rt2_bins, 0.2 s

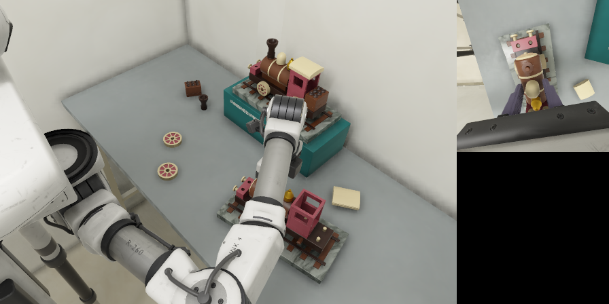R 620 -145 145, 0 0 -100, 96 30 0, 39. Base. Camera 240 -483 813, 39 54 -74, 81 -59 0

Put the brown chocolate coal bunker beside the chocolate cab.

0 128 128 135 128 128 128 165 128 128 128
